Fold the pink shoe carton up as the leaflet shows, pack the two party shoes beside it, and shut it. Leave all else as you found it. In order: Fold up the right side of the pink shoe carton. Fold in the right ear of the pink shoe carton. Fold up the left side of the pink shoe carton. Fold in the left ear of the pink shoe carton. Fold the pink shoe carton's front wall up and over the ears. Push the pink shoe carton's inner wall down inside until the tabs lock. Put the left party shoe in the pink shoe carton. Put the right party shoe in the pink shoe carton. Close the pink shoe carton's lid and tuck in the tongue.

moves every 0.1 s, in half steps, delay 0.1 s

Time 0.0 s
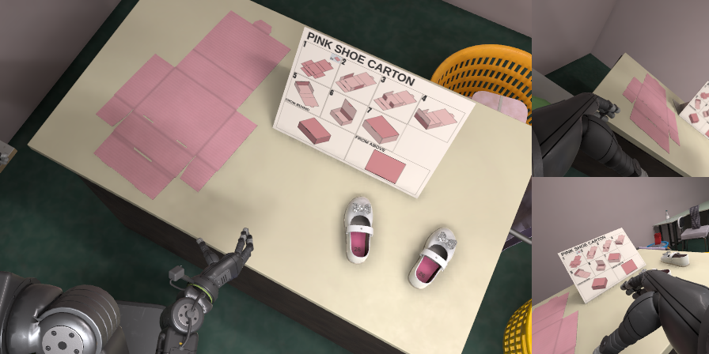C569 R477775312485549586598498518081t513490603i518589604m503589605r489590602l476588586e450738199 L343785354594530485495467406080t513510603i518411604m503411605r489410602l476412586e298764264

hold
B502495497
B507484488
B513469477
B517458469
B519453466
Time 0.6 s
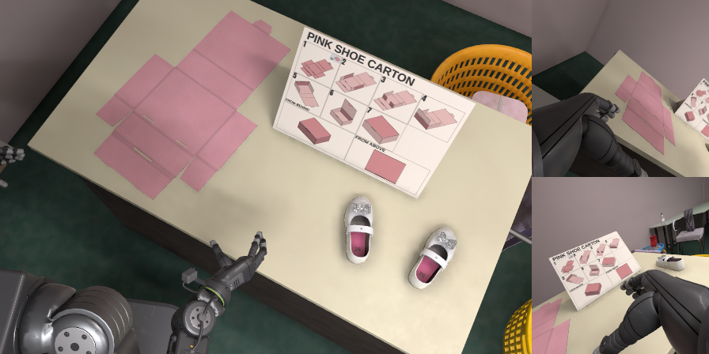C569 R487775310490549587599497513081t513490603i518589604m503589605r489590602l476588586e455738198 L355785358594530481491467406080t513510603i518411604m503411605r489410602l476412586e306764268

B518457469
B513467476
B507483487
hold
hold
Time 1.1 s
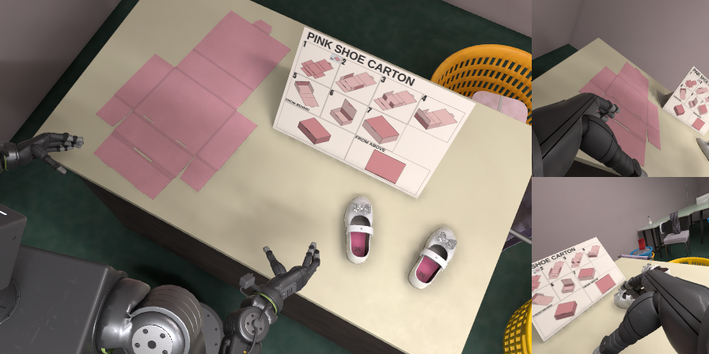C569 R512776306496549587600498505081t513490603i518589604m503589605r489590602l476588586e470738196 L385785365591531473483467407080t513510603i518411604m503411605r489410602l476412586e328764281

hold
hold
hold
hold
hold
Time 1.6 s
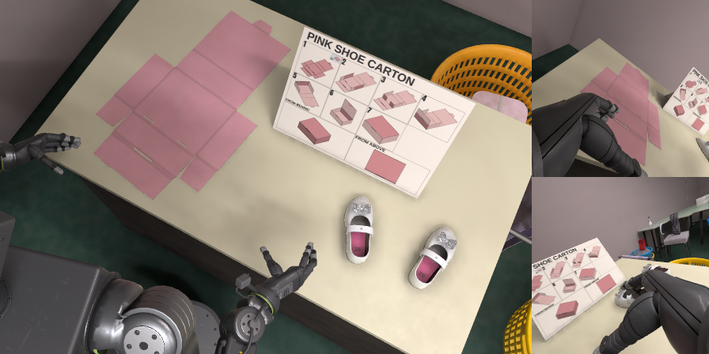C569 R511775306497549587600498505081t513490603i518589604m503589605r489590602l476588586e470738197 L383785365591530473483467407080t513510603i518411604m503411605r489410602l476412586e327764281

hold
L500500500
L510502507502502501500
L528506522508504503500
L555510540514508505500
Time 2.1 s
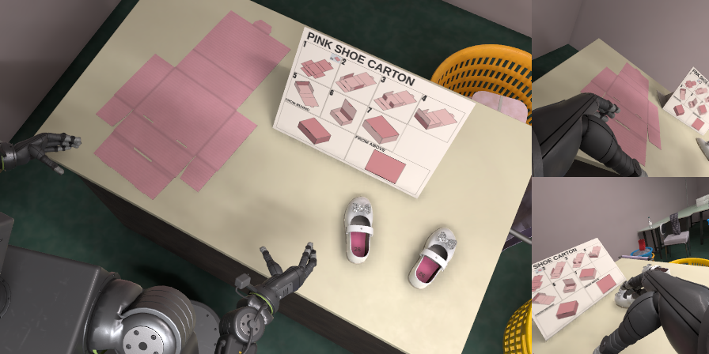C569 R510775306497549587600498505081t513490603i518589604m503589605r489590602l476588586e470738197 L384785365591531473483468407080t513510603i518411604m503411605r489410602l476412586e328764281

L584514561523512509500e535510576
L613514579531518514500e546504602
L635510594541524521500e557496625
L651504602551528528500e568482640
L656494608561532538500e576466650
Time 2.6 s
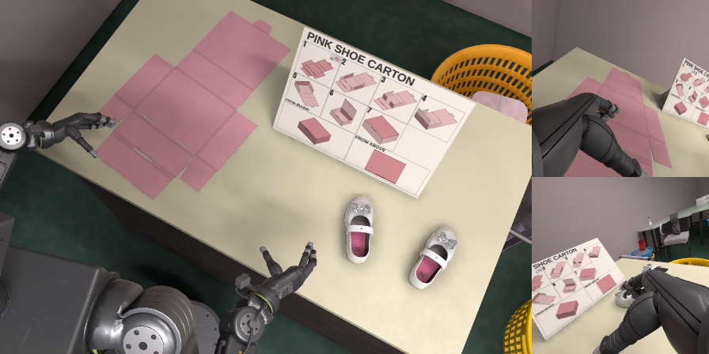C569 R510775306497549587600498505081t513490603i518589604m503589605r489590602l476588586e470738197 L404788380584544469473485405080t513510603i518411604m503410605r489410602l476412586e336765298

L651482612570532546500e576446653
L634470615577534554500e574428649
L610460618582532557500e570414638
L582448620584530558500e565406621
L554440615580524556500e554404601
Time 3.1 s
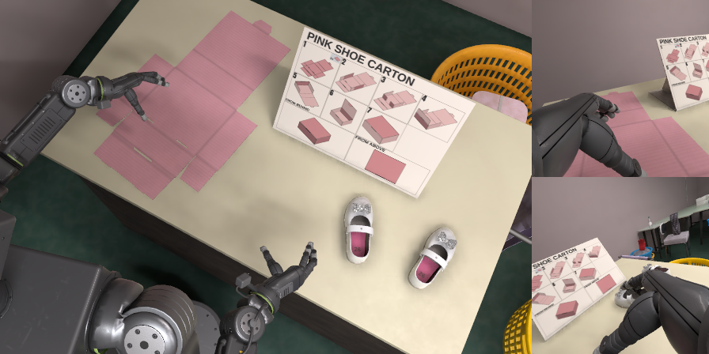C569 R511775306497549587600498505081t513490603i518589604m503589605r489590602l476588586e470738197 L433785405555582484449518416080t513510603i518411604m503410605r489410602l476412586e351754330

L532436605572520550500e545410580
L514440588561514542500e534424560
L505452567544510531500e523444540
L500468539526506518500
hold
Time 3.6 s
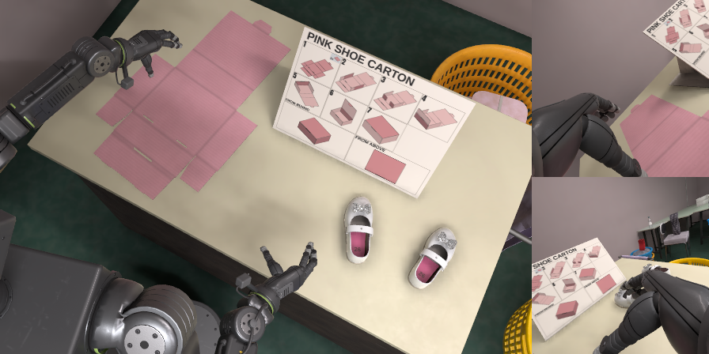C569 R511775306497549587600498505081t513490603i518589604m503589605r489590602l476588586e469738197 L437775426526595519431532435080t513510603i518411604m503410605r489410602l476412586e360737346

L499492504505500503500
hold
L498498499
hold
hold
hold
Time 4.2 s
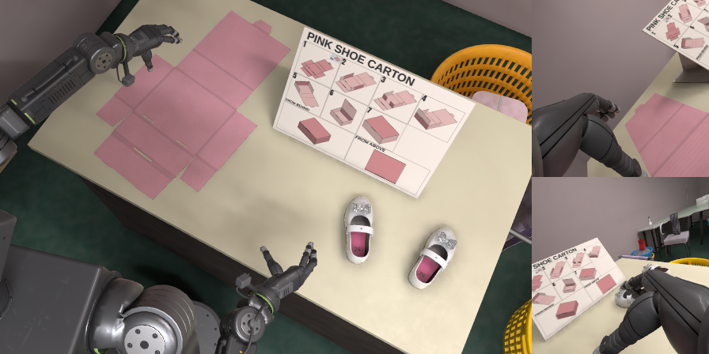C569 R511775306497549587600498505081t513490603i518589604m503589605r489590602l476588586e470738196 L437773427524595522430532437080t513510603i518411604m503410605r489410602l476412586e361735348

hold
L498496496
hold
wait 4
R495504507500498500500
R488512524497494501500e507520517
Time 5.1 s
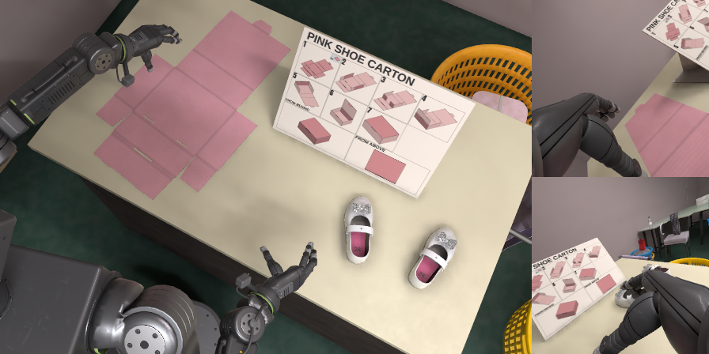C569 R510776306496549587600498505081t513490603i518589604m503589605r489590602l476588586e470738197 L437773427524595522430532437080t513510603i518411604m503410605r489410602l476412586e361735347

R478524546497488501500e514536532
R464532570494482501500e520552548
R452540593493474500500e530564565
R438540618490464498500e538572585
R424538637489454492500e547576604
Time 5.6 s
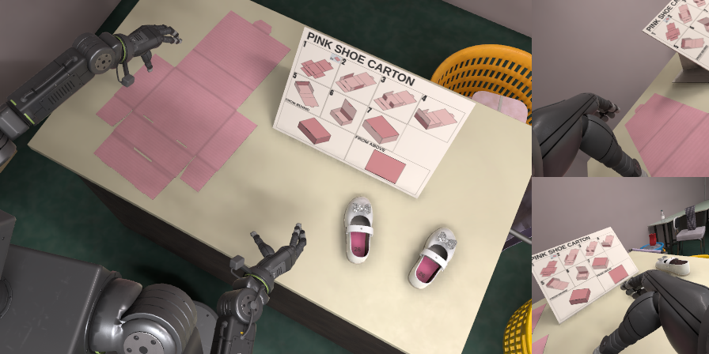C569 R504782319486552584599499517081t513490603i518589604m503590605r489590602l476588586e472746204 L437773427524595522430532437080t513510603i518411604m503410605r489410602l476412586e361735347

R408530653487446486500e555574624
R396518664486436478500e563566641
R389506667487428469500e570552656
R389492664489422460500e572536667
R396482654490418452500e576516672
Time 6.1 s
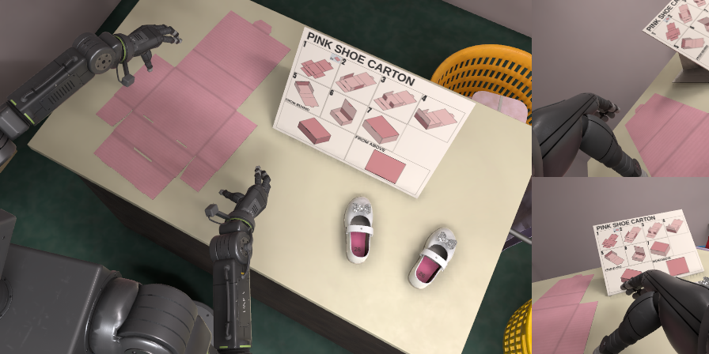C569 R480788356460564565578487561081t513490603i518589604m503590605r489590602l476588586e484763237 L437773427524595522430532437080t513510603i518411604m503410605r489410602l476412586e361735347

R406472642491418443500e576496672
R422466626496420436500e573476668
R441462610498424433500e569460657
R463460596500430434500e564446642
R482458582501438435500e558438628
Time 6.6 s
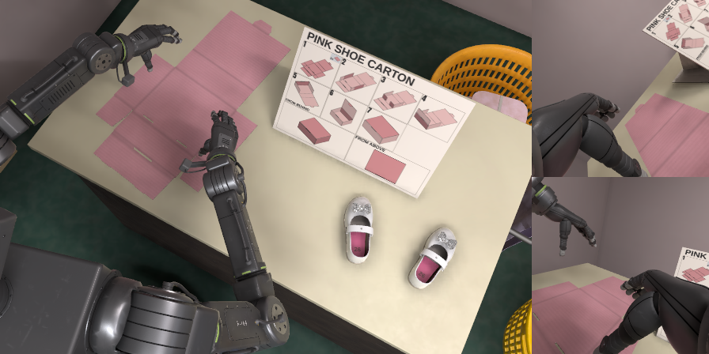C569 R465783380462583542529468590081t513490603i518589604m503590605r489590602l476588586e495761265 L437773427524595522430532437080t513510603i518411604m503410605r489410602l476412586e361735347

R498458569501446440500e548434609
R512460557500454447500e540436589
R517462546502464455500e533442572
R518468534502472465500e524452553
R514476522502482477500e517464536
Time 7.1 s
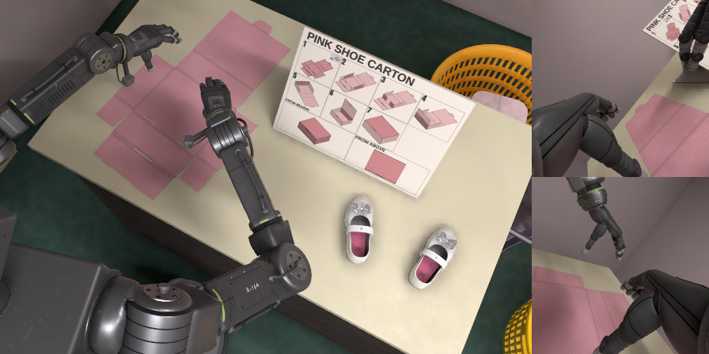C569 R466775394485593533482465592081t513490603i518589604m503590605r489590602l476588586e505749287 L437773427524595522430532437080t513510603i518411604m503410605r489410602l476412586e360735347

R509486511500490486500
hold
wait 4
R497498498
R496496495
hold
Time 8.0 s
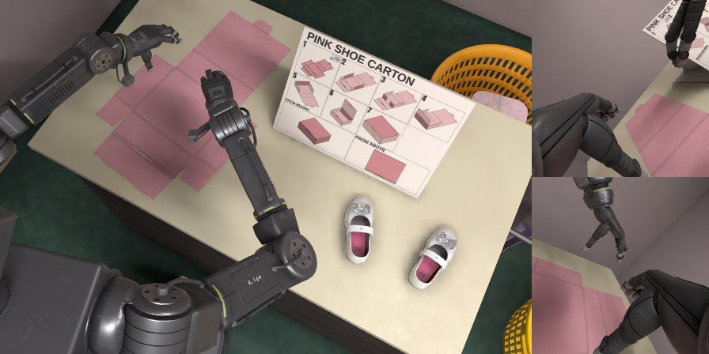C569 R468773396491594533473466590081t513490603i518589604m503590605r489590602l476588586e507744292 L437773427524595522430532437080t513510603i518411604m503410605r489410602l476412586e360735347

hold
R498498499
hold
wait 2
R499506497e499508502 L497506498e504506501
R499518497e499520502 L497518498e504520501
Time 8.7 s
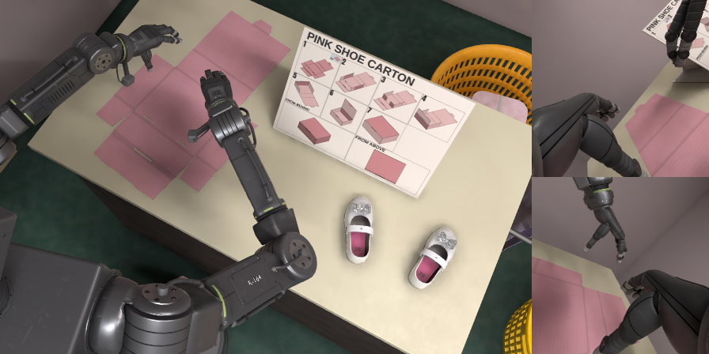C569 R467773396491594533473466590081t513490603i518589604m503590605r489590602l476588586e507744292 L437773427524595522430532437080t513510603i518411604m503410605r489410602l476412586e360735347

R498536499e499536502 L498536496e504536501
R498550499e498548503 L499550497e504546501
R498562499e496556502 L499562497e507552500
R499562497e497556501 L499562497e507554500
R499558497e497554501 L499556497e506554499
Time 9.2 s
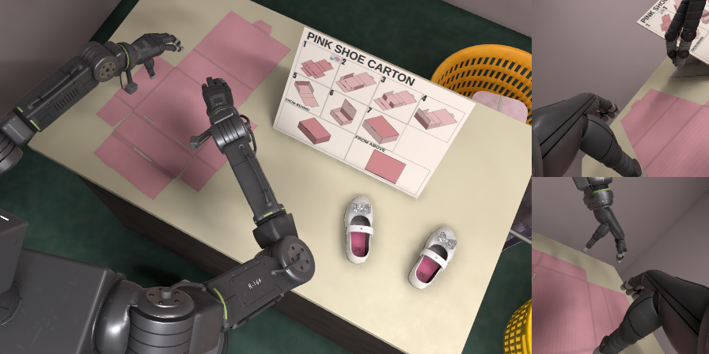C569 R467783396491594533473466590081t513490603i518589604m503590605r489590602l476588586e507752292 L437783427524595522430532437080t513510603i518411604m503410605r489410602l476412586e361742347

R499552497e499552502 L499550497e504552501
R498550499e498552503 L499548497e504550501
R498548499e499552504 L499548497e503550502
R498550499e498554503 L498552499e504552501
R498552499e499554502 L497552498e504554501
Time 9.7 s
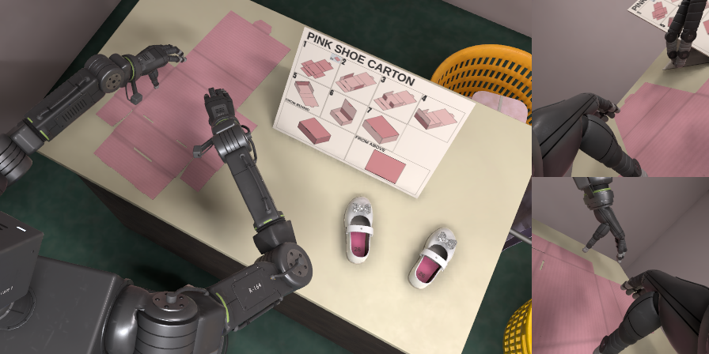C569 R467794396491594533473466590081t513490603i518589604m503590605r489590602l476588586e507763292 L437794427524595522430532437080t513510603i518411604m503410605r489410602l476412586e361754347

R499550497e499552502 L497550498e503552499
R499546497e501550503 L499546497e502550501
R499538497e502548504 L499536497e499546504
R498524499 L499522497e501532503
hold
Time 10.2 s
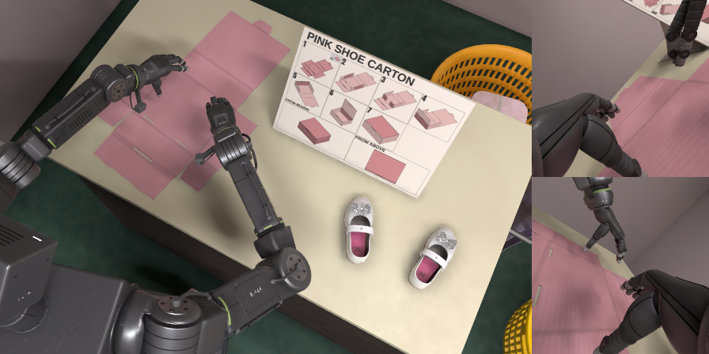C569 R467804396491594532473466590081t513490603i518589604m503590605r489590602l476588586e507774292 L437804427524595522430532437080t513510603i518411604m503410605r489410602l476412586e361765347

hold
hold
R494516501496500499500 L492518494497502505500
R492532504490500498500 L487536494493504507500
R488544506485500497500 L484548491489506512500
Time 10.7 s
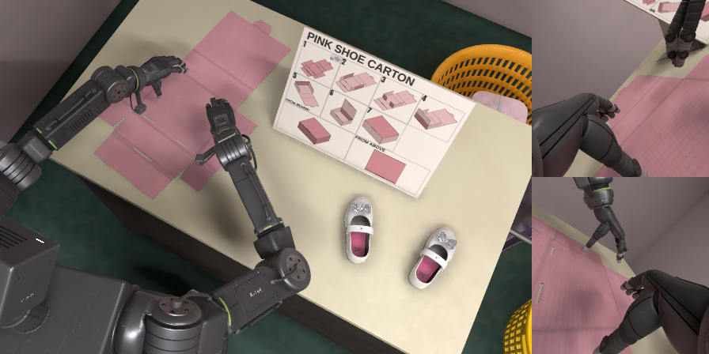C569 R467806396491595531473467591081t513490603i518589604m503590605r489590602l476588586e507776292 L437806427523595521429531437080t513510603i518411604m503410605r489410602l476412586e361767347

R488546506485500497500 L486548493489506512500
R491544503490500498500 L490542493
R494538498 L495536494497502505500
R498524496 L496524495
R499512497
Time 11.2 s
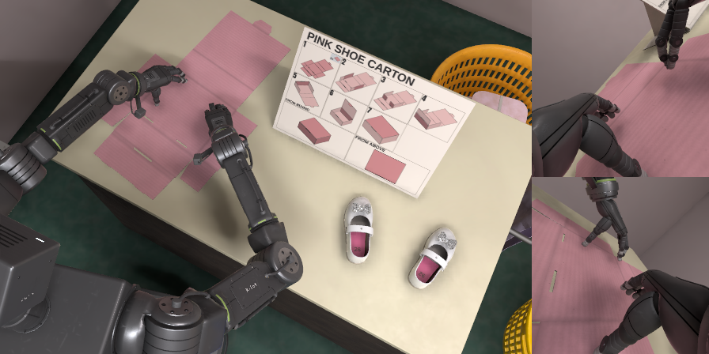C569 R465815397493597524472475593081t512490603i518589604m503590605r489590602l476588586e503777295 L434816426518597515425523438080t512511603i518411604m503410605r489410602l476412586e363767347

hold
hold
hold
R499512502490500498500t501499500 L490508493493500507500t502501500
R498516503479500492500t501499500 L482508487487500515500t502501500
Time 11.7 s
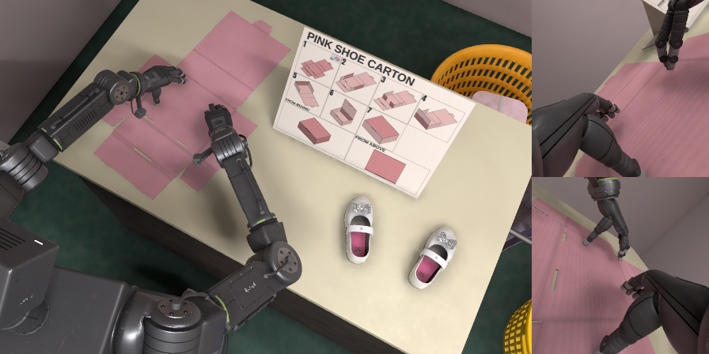C569 R465816397493597523472476593081t512490603i518589604m503590605r489590602l476588586e503777296 L434816425516598514425522437080t512510603i518411604m503410605r489410602l476412586e365766347

R498518506470500491500t501498499 L478512482482500522500t502503499
R498518503468500490500 L480512479481500524500
R500512500479500492500 L485512483486500517500t501504499
Rt500499500 L490510486t501505499
R502502494498494499500 L490506486498494503500
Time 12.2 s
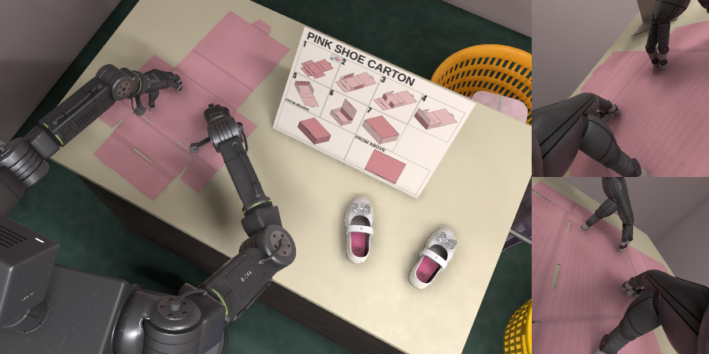C569 R465818398499600503471497596081t513489603i518589604m503590605r489590602l476588586e500774304 L431818422503600502423503436080t513509604i518411604m503410605r489410602l476412586e366764349

R500502493500488500500 L486506478500486500500t500505498
R501502491500478500500 L480506462500476500500
R501502488500468500500t499500500 L477504445500470500500m500503501
R501502488500462500500 L472506435500464500500m500504501
R499502487500460500500t498500500 L473506430500460500500e440538471
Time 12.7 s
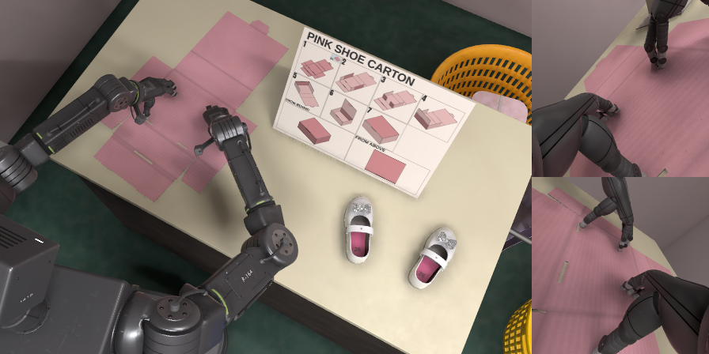C569 R465818396499600503459497591081t514489603i518589604m503591605r489590602l476588586e501772304 L427818416502600502433503426080t512513602i518411604m503407605r489410602l476412586e358768347

R496502488500460500500t497500500 L472504432498460499500t501500500m500505501
R495502489500462500500m501498501 L474504436498462499500t502500500m500505501
R494502491500470500500 L479504449498470499500m500505501
R495502494500478500500t497500500 L486504464499478502500t502499500
R496504495500486500500t497500499 L493504478t502498501
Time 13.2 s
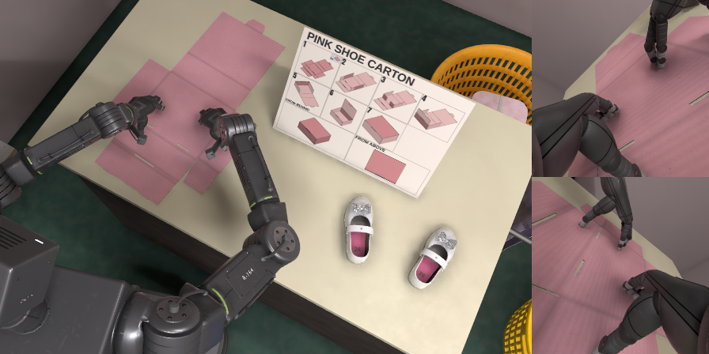C569 R464818394499600502436497577081t514489603i518589604m503590605r489590602l476588586e502770305 L422818403502600503455504411080t512511602i518411604m503410605r489410602l476412586e347776340

R501500496502492501500 L496504488499494502500t503497501
R514482487510494510500t497500500 Lt503497501
R531462480519492518500 Lm500503501
R550454477526490525500t499500500 Lt504498500
R565456477528486529500t502500500m500501499
